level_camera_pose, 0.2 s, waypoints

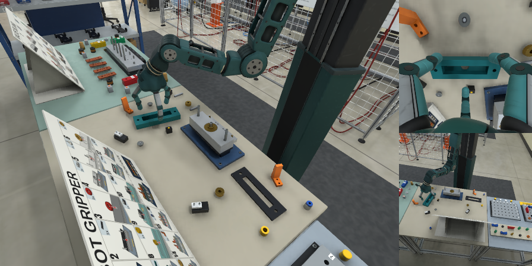R -148 503 672, 0 100 0, 99 0 -10, 101, tips 0 -59 152, 51 29 152, -51 29 152. Base. Camera 551, 2 68 73, 100 -4 0
R463626418500600500599500490101t500500500i500500500m500500500 B500500500

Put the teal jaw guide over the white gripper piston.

R463630418500600500599500489101
